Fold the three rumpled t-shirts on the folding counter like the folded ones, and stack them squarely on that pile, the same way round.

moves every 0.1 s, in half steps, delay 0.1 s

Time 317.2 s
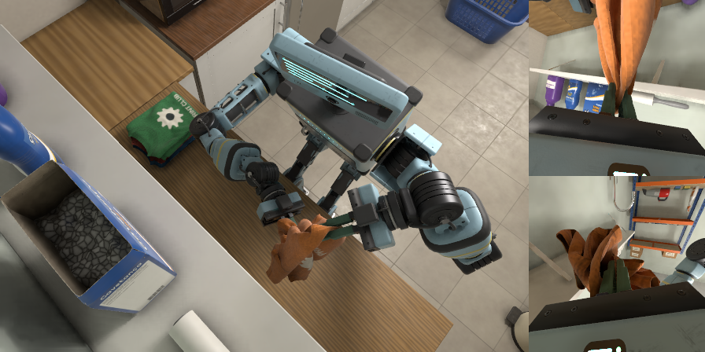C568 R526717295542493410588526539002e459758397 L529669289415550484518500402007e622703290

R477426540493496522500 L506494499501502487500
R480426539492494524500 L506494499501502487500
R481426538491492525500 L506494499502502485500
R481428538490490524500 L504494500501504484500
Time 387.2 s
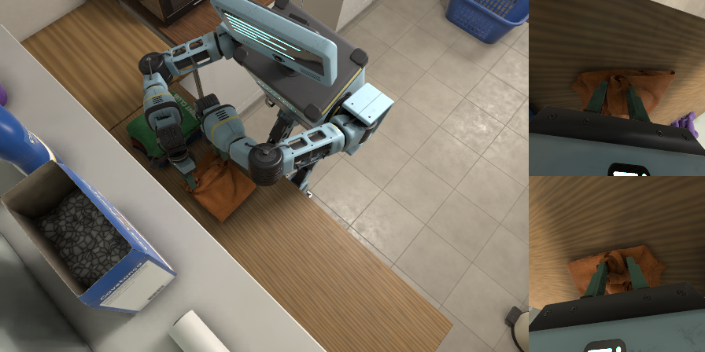C568 R440798366514592463437537568038e409759459 L467798393514592463563463432038e506732355

R502446504516488517500 L497444505514490518500
R507454493516492519500 L504456493514492518500
R519482481516496517505e520462444 L519480481514496516505
R537492464514498516500 L535492463514498516500
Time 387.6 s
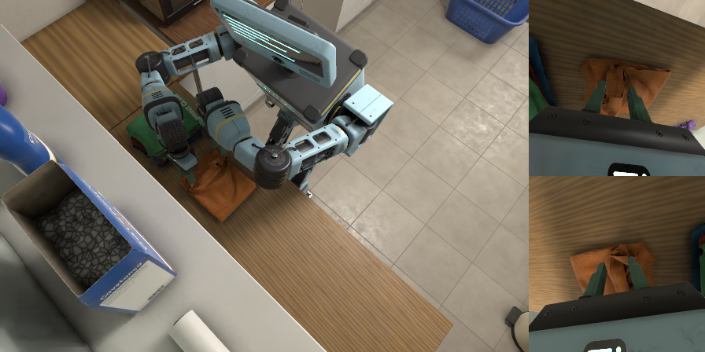C568 R441787366505596473429522567038e410750451 L466787394504596472571477433038e511726348

R551494449514500516503 L551496449516500517500
R560496441516500517500 L560498441517500515500
R559496440514500516500 L559496440515500514504
R553502448512500515500 L553502446511500512500e591510434
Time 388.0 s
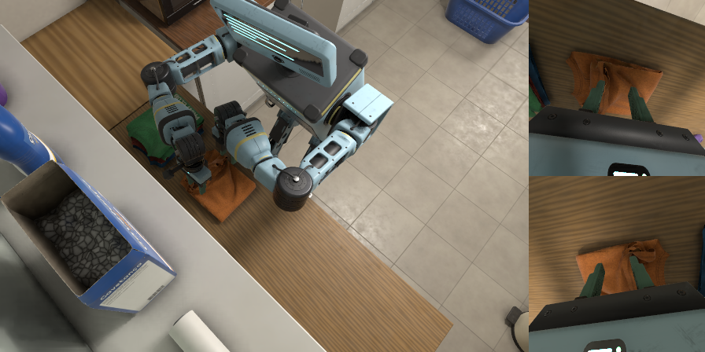C568 R451785356493598483427507568046e420744433 L476785384492598483573494432043e526727332

R547508454510500514500 L548508452511500512500
R544518456509500512500 L545518457510500511500
R543530458509500512503 L544530459510500511500
R544538456509500512500 L543540458510500511500
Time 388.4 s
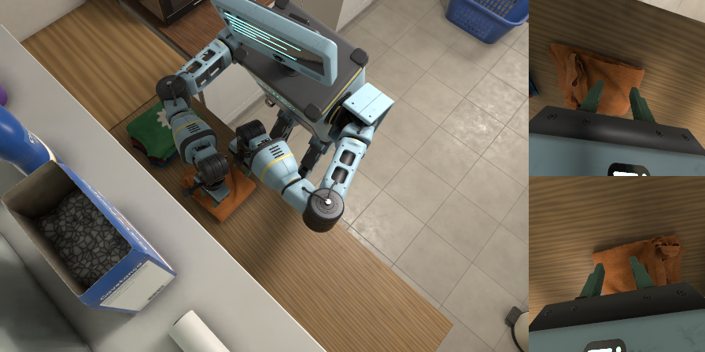C568 R461787346483598491427493568046e435741418 L487787373483598491573507432047e546731319

R540542459510500511500 L539544460510500511503
R532538468508500510500 L532538468508500510500
R523530479505500508500 L524528477506500506500
R511516490 L511516490
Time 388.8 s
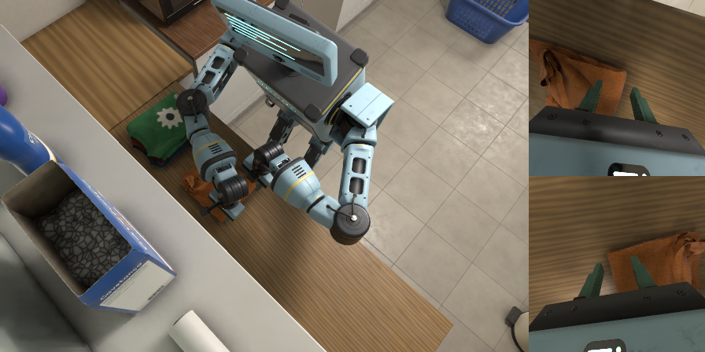C568 R470795337475597499428482567049e451744408 L496796365474597498572517433050e565739313

R502504497500500500504 L502506497
hold
R500500500500500500497
hold
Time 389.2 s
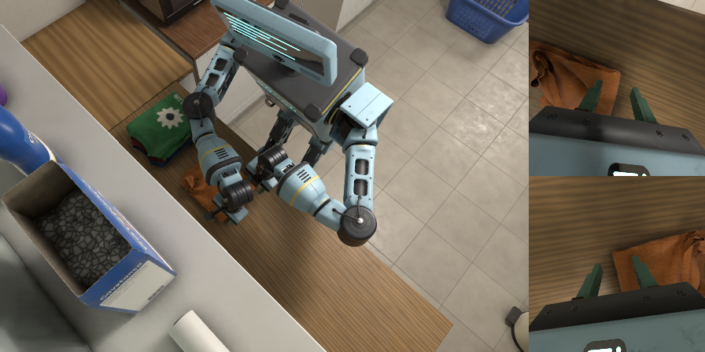C568 R471797336474596499428481567053e454744406 L497798364474596499572519433050e568741312

hold
hold
R499506502 L499504502
R498510503 L496510502
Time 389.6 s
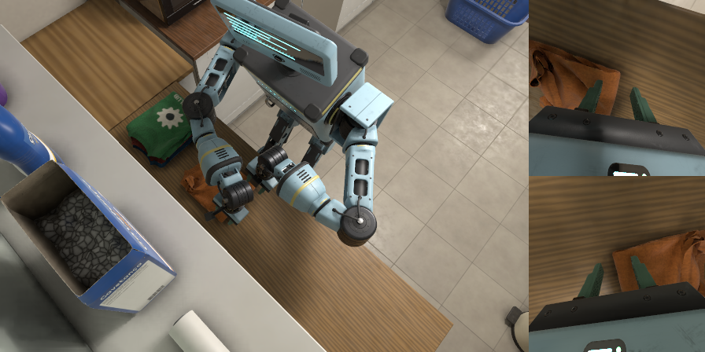C568 R472797336473596499428481567050e454744406 L497798364474596499572519433050e568741312

R494518506 L494516506500498500500
R493522507 L493520507e488506500
R493524507500498500500 L493522507
R494522506 L494520506501498503500
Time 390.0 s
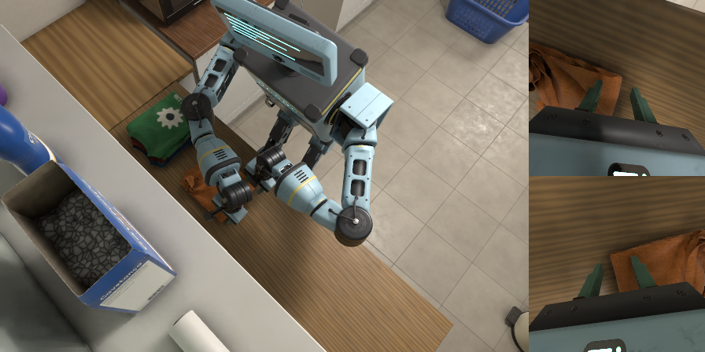C568 R470802337474596499428481567050e452747407 L496802365474596498572519433050e566742312

R494518506 L494518506
R495514504 L497514505
Re494496501
R500502500
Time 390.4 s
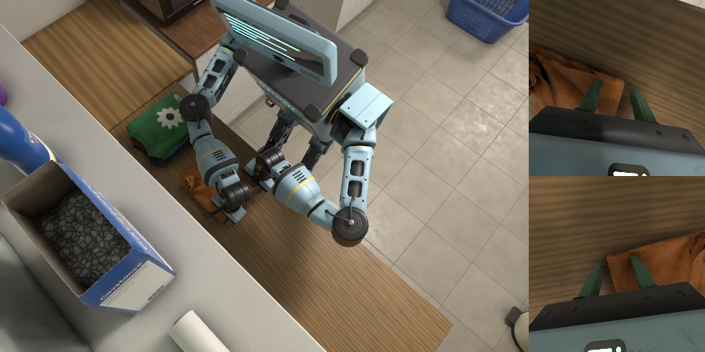C568 R469805338473596499427481566050e450749408 L495805366473596499573520434050e565745313

hold
L498498499
hold
hold
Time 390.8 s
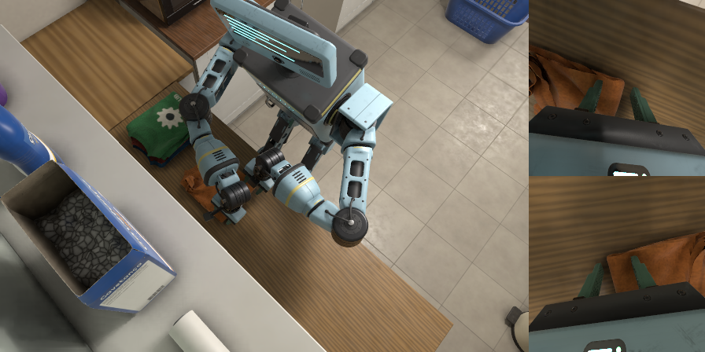C568 R469805338473596499427481566050e450748408 L495805366473596499573520434050e564745313

R500502500 L500502500
R498504499 L500504500
R497506501 L500504500
R497506501 L498504499
R498506499 L498504499
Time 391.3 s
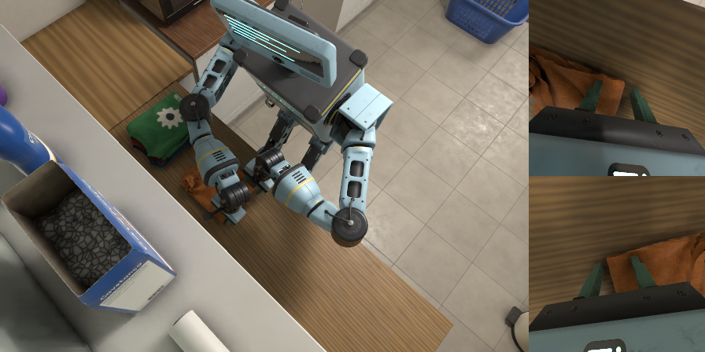C568 R469806338473596499427481566050e450748408 L495805366473596499573520434050e564746313

R498506499498500499492 L499506502500500500492
R499504502 L499504502
R498502503500500500491 L496502502500500500489
R496502502 L496500502
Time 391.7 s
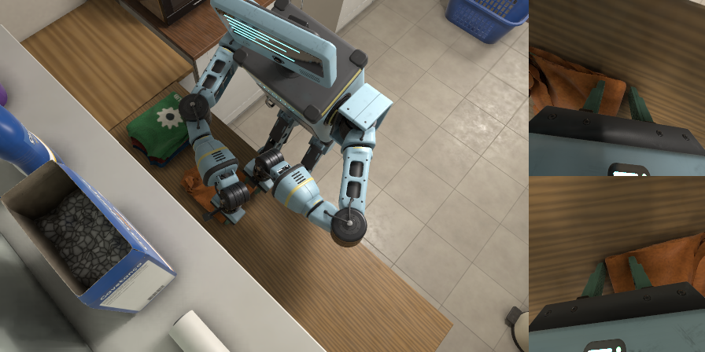C568 R469807338474596498427481566042e449749409 L494806366473596499573520434042e564746313

R496502502500500500490 L496502502500500500490
R495502504500500500490 L496502502
R495504504500500500490 L495504504500500500490
R496504502500500500490 L495504504500500500490
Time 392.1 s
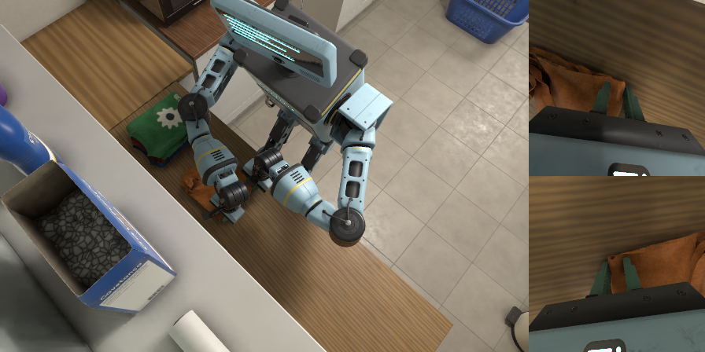C568 R468807339473596499427481566023e449749409 L494806367472596499572520434024e563747313

R496504502500500500493 L496502502499500497493
R495504504 L496502502
R495506504500500500495 L496504502500500500495
R495506504500500500495 L496506502500500500495
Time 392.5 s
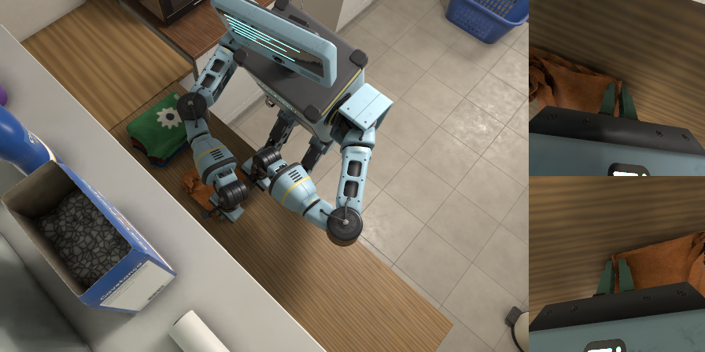C568 R467807340473596498427481566009e448749409 L493806368473596498573519434009e561747313

R495506504 L496504502
hold
R496504502
hold
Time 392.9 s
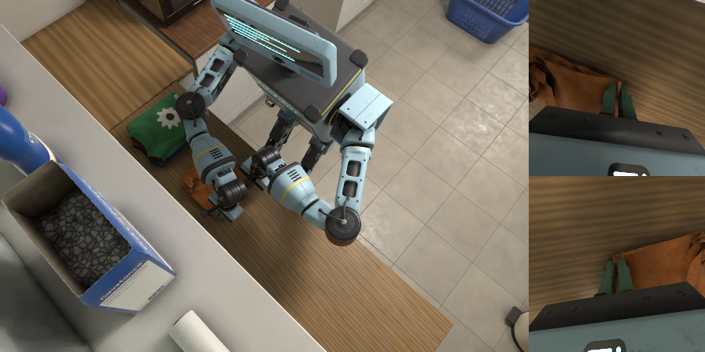C568 R467806340473596498427481566006e447749410 L492807368473596498573519434007e560747314

hold
hold
R498490503501500498500 L496488502
R494474506 L493472507
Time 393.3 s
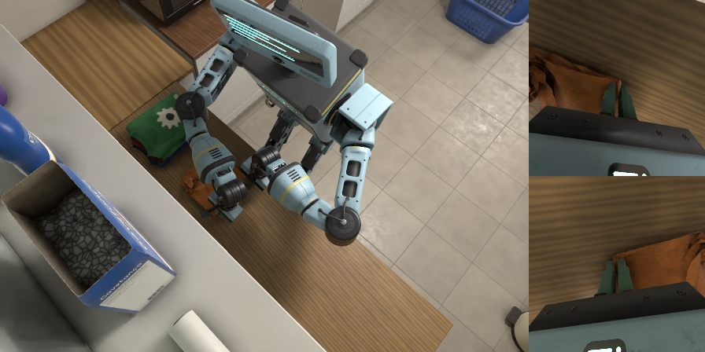C568 R466806340473596498427481566006e447749410 L492806368473596498573519434007e560747314

R488452511501500498500 L490452513
R484434514500502496500 L486436515499500497500
R482428517 L484428518498500496500
R481432519499500494500 L480432521498500496500e464450516
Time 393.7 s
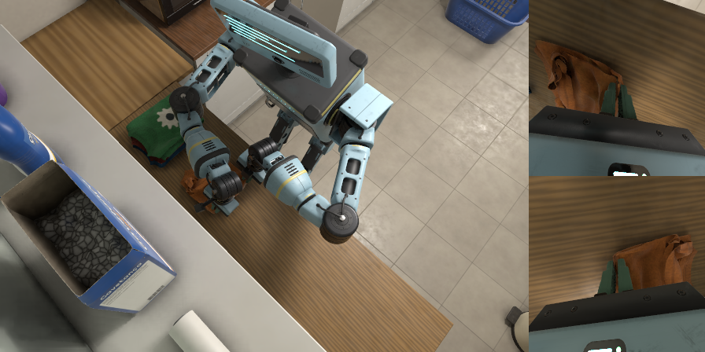C568 R464795343476597499427482566006e443744412 L489795371474597498573518434007e556741314

R477434521499500494500 L477434521496500495500
R475434525497502493500 L475434525496500495500
R473438528498502492500 L476438527494500494500
R470434529498500492500e464458534 L473436528494502494500
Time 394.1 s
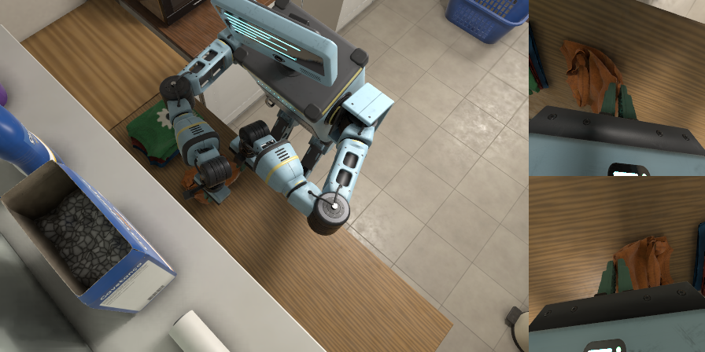C568 R459781348480598497427487567006e437738417 L485781376478597495573514434007e547731318

R472438530497500493500e468448537 L470438529494502494500e455452535
R472438530495502492500 L470440529494502494500
R469436530495506492500e470460540 L469438528493504496500
R464446534496508491500e473458544 L470444526494508494500e464462539
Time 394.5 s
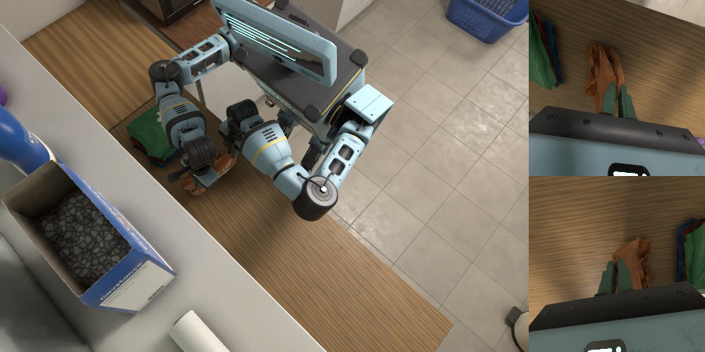C568 R453767354485599495427493568006e429728424 L478767382482598491573507432007e537721326

R462442535496510491500 L470442526494510494500
R462434535494512491500 L466436528493512496500
R461458540498512492500e473484544 L470454529493512493500
R461448537495512492500e480466547 L474446524492512495500
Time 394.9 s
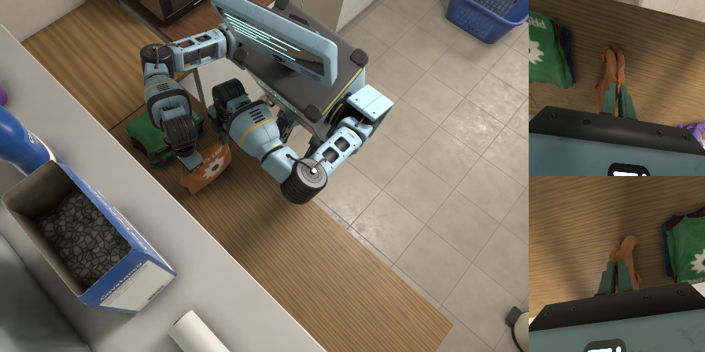C568 R444755362491599492432500574006e423721434 L472755387486598488568501426007e529713334

R465448530495514492500e487460544 L482448517493514496500e482468536
R473452521495516492500 L490454505493516496500e496472526
R473466514497522493500 L495466490494522494500e507474516
R471446505493528496500 L492450479494528499500
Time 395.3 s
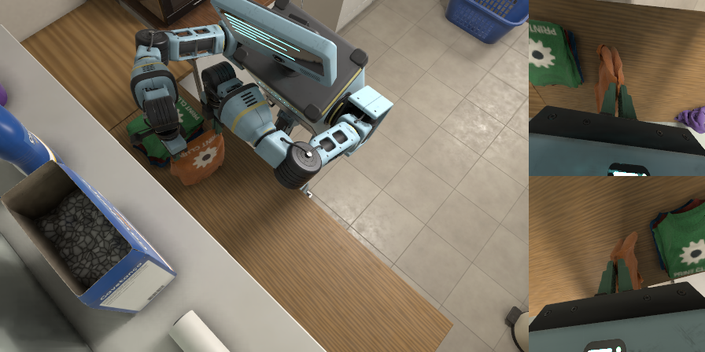C568 R437745367496599490441506581006e420716443 L468744390488598484559494419007e525706342

R471462501496532495500 L493462470494530499500e518480497
R470464495496532495500 L490464459492532497500e525474497
R471464494493530496500 L487466452492532497500
R474466493493530496500 L487468449495532497500
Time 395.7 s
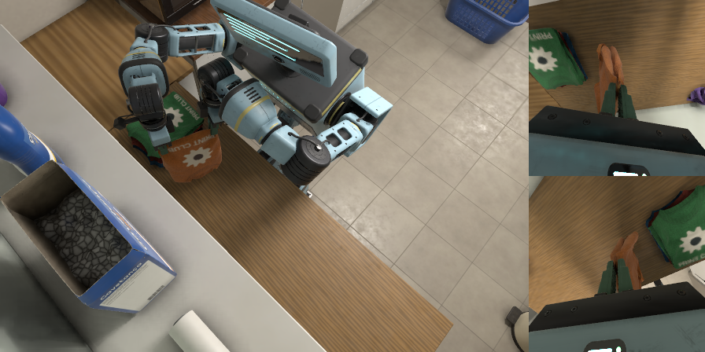C568 R431735367497599487461511592006e420711445 L466735383486597482539489409007e530699343

R475472494495532497500 L486472451495530497500
R477476495495532497500 L485474453492530497500e511498493
R478478498495530497500e506484506 L484478457491532499500
R481480500494530499500 L485480460493532500500
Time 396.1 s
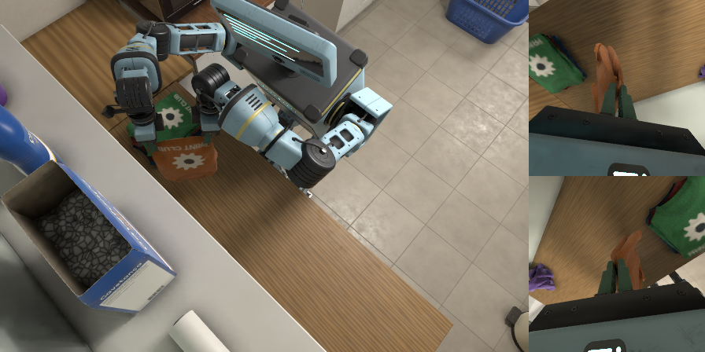C568 R425729366496599484483516597006e422708445 L463729372484597482517484403007e532699341

R481480500493532500500 L484480462494532501500
R481484500494532499500 L482484461493532500500
R483484501492530497500 L480484460493532500500
R485486502494530499500 L480486460494530501500
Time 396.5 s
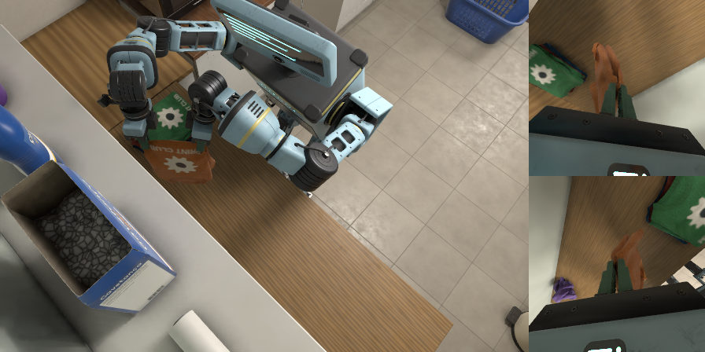C568 R422725366493598480506520598006e422706446 L459725364479596481494480402007e534700339

R487488502494530499500 L479488461494530501500
R488490500494530499500 L478490463493530500500
R490494501494524499500 L481494470494526501500
R493496503496518500500 L488498478494518501500
